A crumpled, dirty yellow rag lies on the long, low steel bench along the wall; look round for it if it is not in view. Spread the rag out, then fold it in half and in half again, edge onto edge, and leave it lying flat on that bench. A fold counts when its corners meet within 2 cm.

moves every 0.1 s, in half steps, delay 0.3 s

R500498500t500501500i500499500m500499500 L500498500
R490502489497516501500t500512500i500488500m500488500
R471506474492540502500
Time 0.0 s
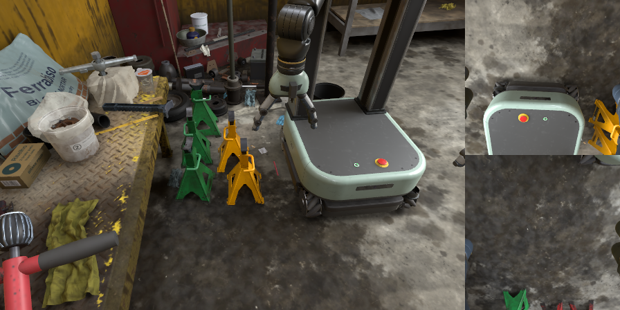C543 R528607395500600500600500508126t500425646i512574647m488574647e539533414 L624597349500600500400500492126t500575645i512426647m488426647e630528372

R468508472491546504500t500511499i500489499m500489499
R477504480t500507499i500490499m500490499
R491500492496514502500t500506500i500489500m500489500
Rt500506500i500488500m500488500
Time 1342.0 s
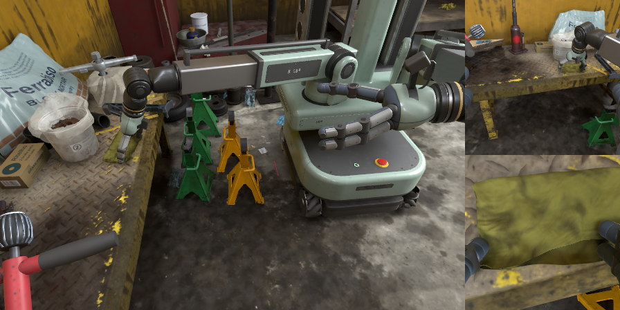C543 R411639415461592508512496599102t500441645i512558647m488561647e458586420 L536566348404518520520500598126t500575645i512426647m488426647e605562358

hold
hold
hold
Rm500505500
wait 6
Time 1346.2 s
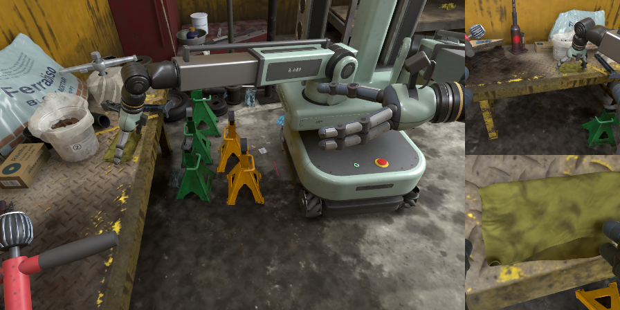C543 R412635415461592510513495599120t500425645i512562647m488562647e458583419 L536566348404518520520500598126t500575645i512426647m488426647e605562358

R501504498497498501500
R501510498496496500500
R500512500495496501500
R500510500
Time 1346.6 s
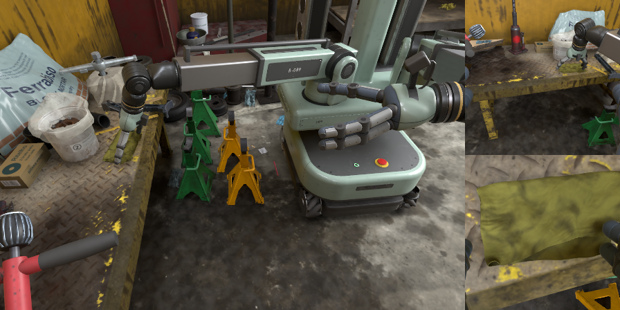C543 R412635415461591510513495599120t500425645i512562647m488562647e458583419 L536566348404518520520500598126t500575645i512426647m488426647e605562358

R500510500495500501500
R500508500
hold
R503502499
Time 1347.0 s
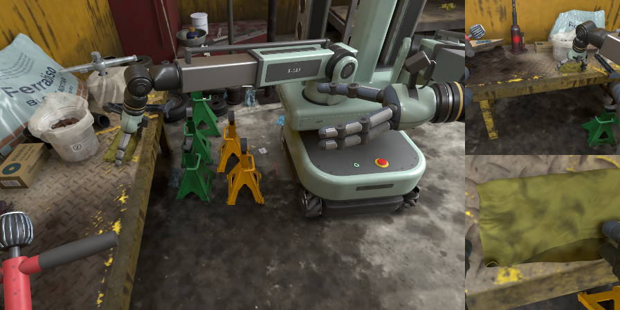C543 R412638415460591507512497599120t500425645i512562647m488562647e459585421 L536566348404518520520500598126t500575645i512426647m488426647e605562358

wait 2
Rt500505500m500499500
hold
Rt500506500
Rt500504500m500498500
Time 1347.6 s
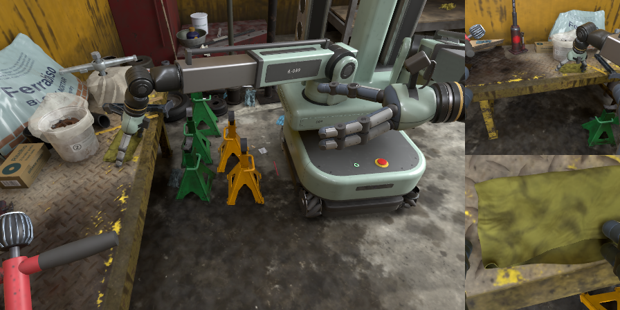C543 R412638415460591506512498599120t500425645i512562647m488563647e459586421 L536566348404518520520500598126t500575645i512426647m488426647e605562358

Rt500503500m500497500
hold
hold
Rm500497501
Rm500497502
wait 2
R500500500m500498502
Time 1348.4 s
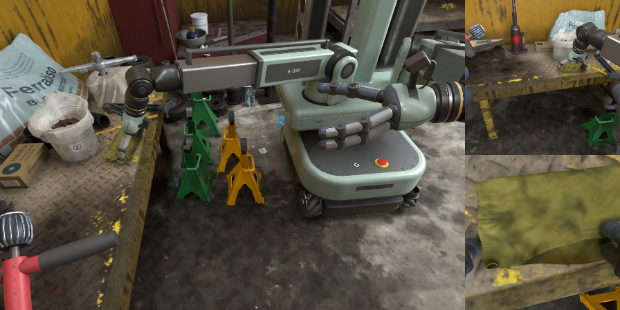C543 R412638415460591506512498599112t500433646i512562647m488562647e459586421 L536566348404518520520500598126t500575645i512426647m488426647e605562358

hold
Rm500498501
Rt500507500m500498499
Rm500500498
Rt500507500m500502497
Rt500505500m500500499
hold
Rm500499501
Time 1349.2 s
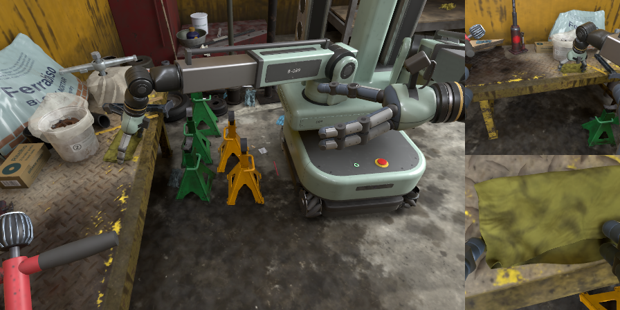C543 R412638415460591507512498599107t500438646i512562647m488562647e459586421 L536566348404518520520500598126t500575645i512426647m488426647e605562358

hold
hold
Rm500499502
hold
Rm500498503
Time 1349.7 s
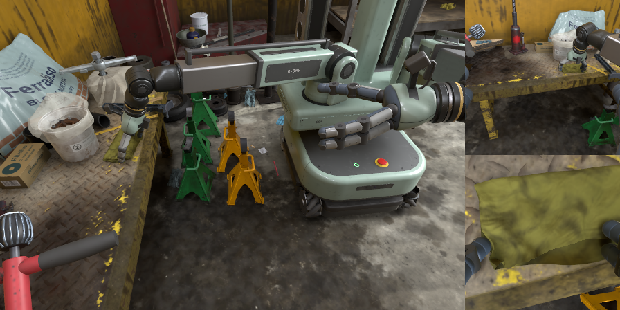C543 R412638415460591506512498599102t500443646i512562647m488563647e459586421 L536566348404518520520500598126t500575645i512426647m488426647e605562358

Rm500497502
hold
Rm500496500
Rm500499498
Rm500503497
R501502498500498500500m500501497
R501500498503500499500m500500499
R501500498504500500500m500499501
R501500498505500499500
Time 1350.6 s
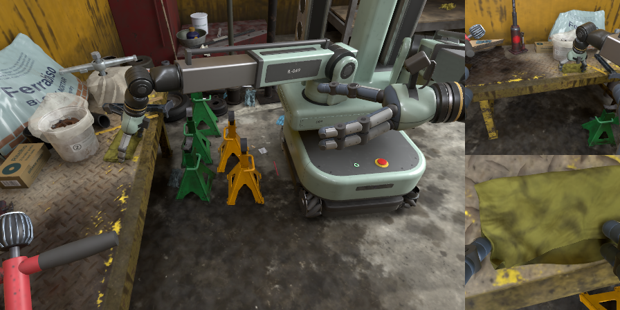C543 R412639415460591507512498599102t500443646i512562647m488563646e459586421 L536566348404518520520500598126t500575645i512426647m488426647e605562358

Rt500501499
Rt500503498m500499501
R500502500503500499500
Rt500506499
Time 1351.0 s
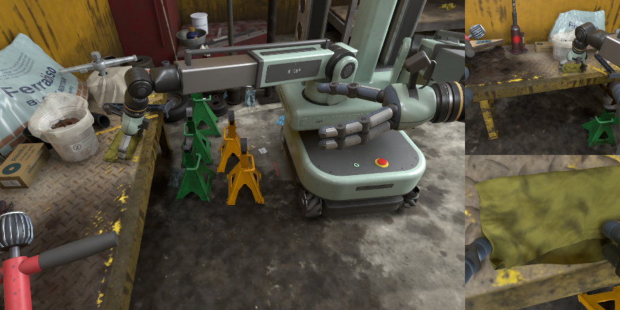C543 R412639415460591508512496599102t500443646i512562647m488564646e459586420 L536566348404518520520500598126t500575645i512426647m488426647e605562358

Rt500507500
Rt500508501
Rt500506502
Rt500504503
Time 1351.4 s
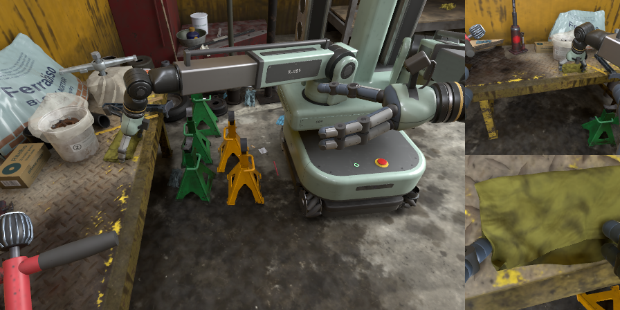C543 R412639415461592509512495599100t500445644i512562647m488563646e458586420 L536566348404518520520500598126t500575645i512426647m488426647e605562358

R501500503t500499504
Rt500495503
Rt500490501
Rt500486498
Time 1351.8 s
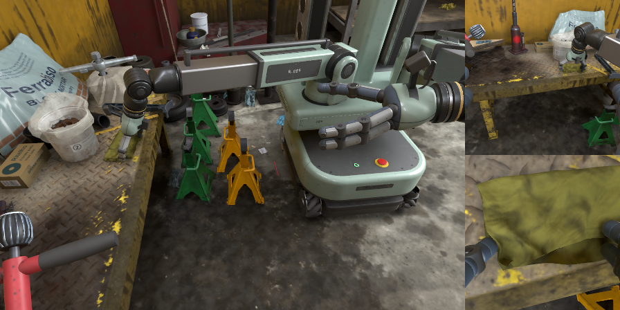C543 R412639415461592509511496599096t500450645i512562647m488563647e458586420 L536566348404518520520500598126t500575645i512426647m488426647e605562358

Rt500484495
Rt500487494
Rt500491494
Rt500503498
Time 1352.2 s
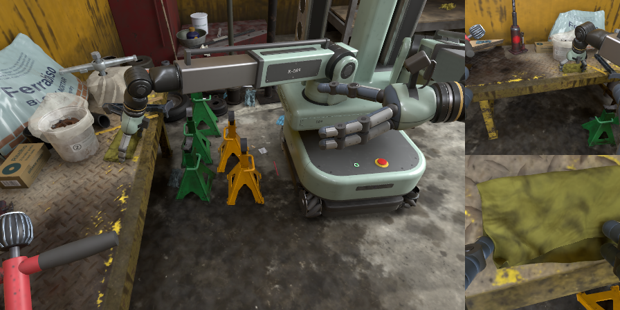C543 R412638415461592508512496599102t500443647i512562647m488563647e458586420 L536566348404518520520500598126t500575645i512426647m488426647e605562358

Rt500510502m500504500
Rt500511504m500505500
Rt500508503m500505500
Rt500515503
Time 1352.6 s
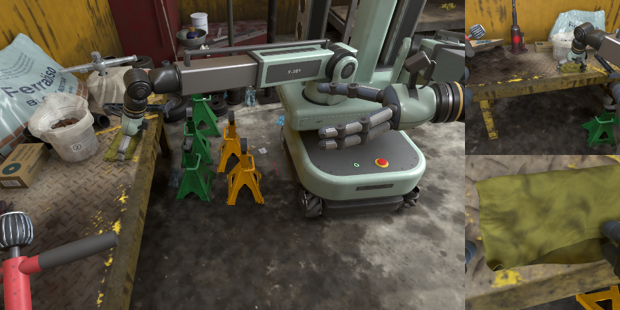C543 R412639415461592509512495599114t500431641i512562647m488563647e458586420 L536566348404518520520500598126t500575645i512426647m488426647e605562358

Rt500521502
Rt500522502
Rt500518500
Rt500509499
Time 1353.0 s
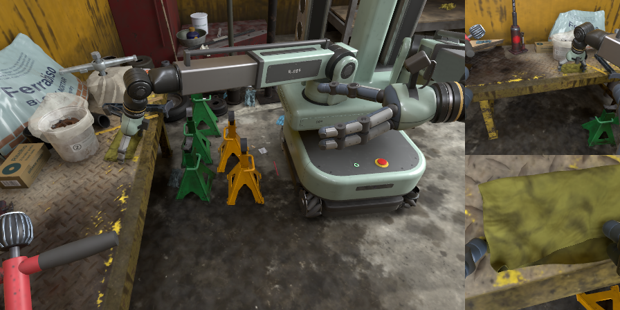C543 R412639415461592509512495599107t500441645i512562647m488569646e458586420 L536566348404518520520500598126t500575645i512426647m488426647e605562358

Rt500497498
Rt500482497
Rt500475497
Rt500469496
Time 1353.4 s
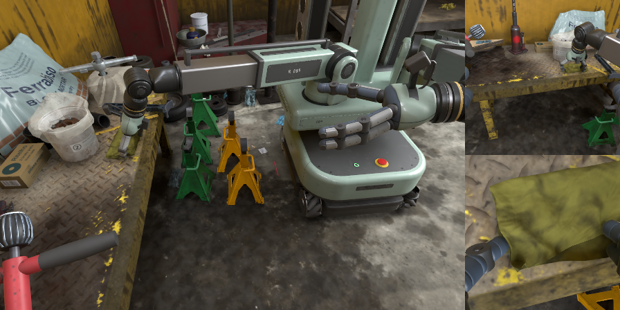C543 R412639415461592508512496599088t500461646i512562647m488569646e458586420 L536566348404518520520500598126t500575645i512426647m488426647e605562358

Rt500474495
Rt500487499
Rt500508503
Rt500516505
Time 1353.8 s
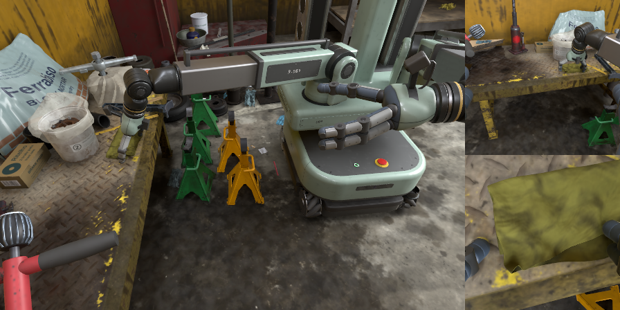C543 R412639415461592509512495599111t500438643i512562647m488569646e458586420 L536566348404518520520500598126t500575645i512426647m488426647e605562358

R501492498t500516504
R502488501t500516503
R502486501t500513502
R503482502t500510501
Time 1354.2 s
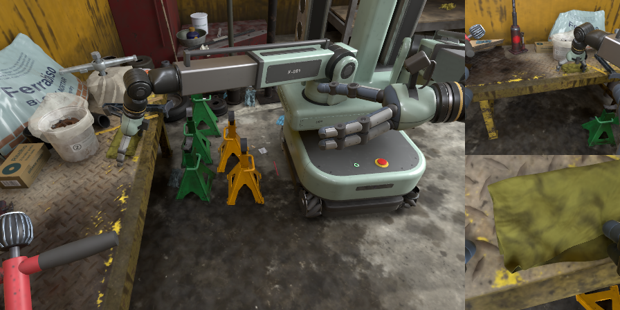C543 R412639415461592509512495599116t500432643i512562647m488569646e458586420 L536566348404518520520500598126t500575645i512426647m488426647e605562358

R508476502
R512472503
R516468505
R518466506
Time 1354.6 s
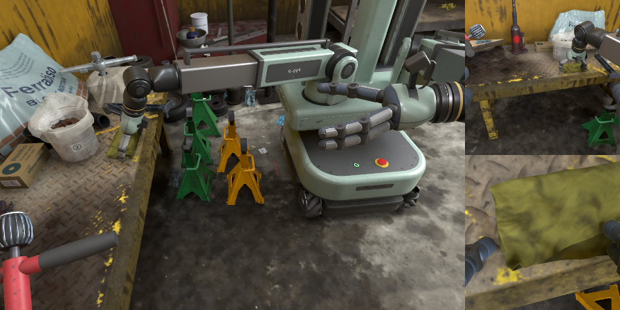C543 R412637415461592509512495599100t500448646i512562647m488569646e458585420 L536566348404518520520500598126t500575645i512426647m488426647e605562358

R519466507
R518466506
R518466506
R516470505
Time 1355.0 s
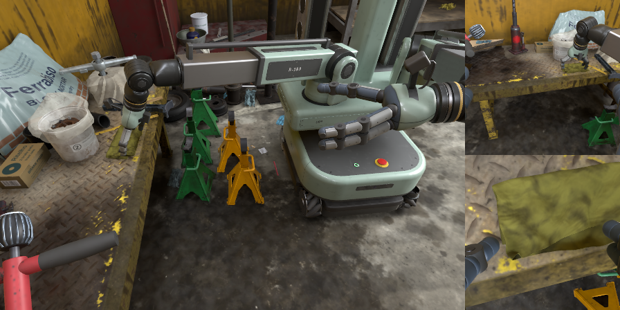C543 R414633416461592509512495599098t500451646i512562647m488569646e460581420 L536566348404518520520500598126t500575645i512426647m488426647e605562358

R511480504
R506488501
hold
hold
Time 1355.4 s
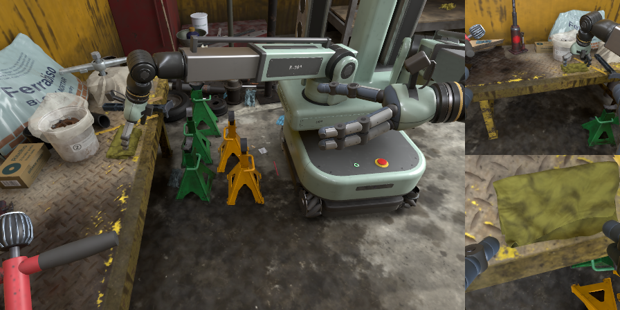C543 R417628417461592509512495599098t500451646i512562647m488569646e463577421 L536566348404518520520500598126t500575645i512426647m488426647e605562358

hold
R496504500502498501500t500490499i500496500m500491500
R491510499503496499500t500494500i500497501m500497501
R487516499504494500500t500504500i500491501m500492502
R484518500504494500500t500496500i500498500m500496500
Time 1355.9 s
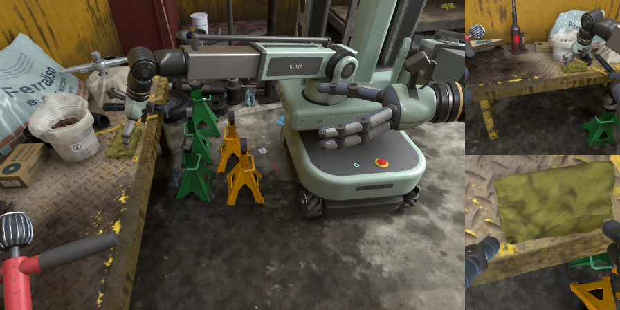C543 R417627417461592509512495599098t500451646i512562647m488569646e464576421 L536566348404518520520500598126t500575645i512426647m488426647e605562358

R484518500504494500500m500497499
R484518500503494499500m500499498
R484518500503494499500t500499500i500499500m500501500
R485518498503496499500t500499500i500501500m500498500
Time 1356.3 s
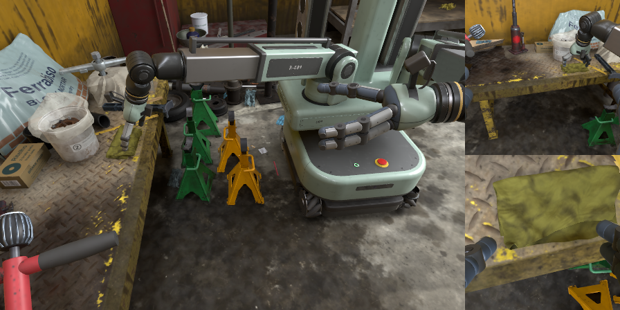C543 R415629417461591510509493599093t500448646i512556647m488561648e462578421 L536566348404518520520500598126t500575645i512426647m488426647e605562358

R489514498504496500500
R496512500504498500500
R500510500
R502510501503500499500
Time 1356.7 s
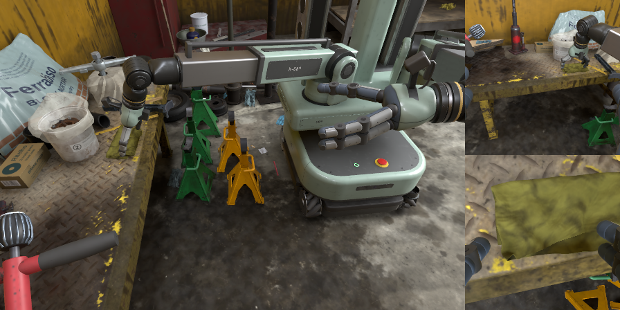C543 R413633417461591510506491599100t500442646i512557647m488560647e459581420 L536566348404518520520500598126t500575645i512426647m488426647e605562358

R502510501503500499500
R500510500504500500500
hold
hold
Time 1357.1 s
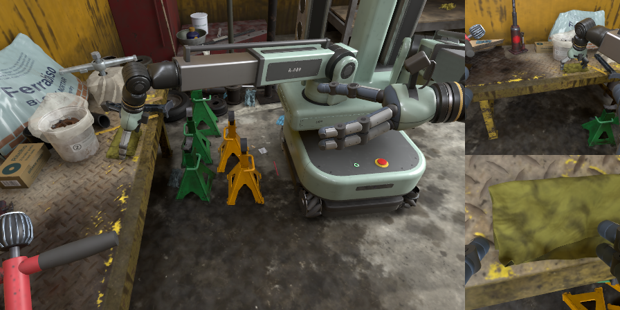C543 R412635417461591512505489599100t500441646i512558647m488558647e458583420 L536566348404518520520500598126t500575645i512426647m488426647e605562358

hold
hold
R502496501498500499500
hold
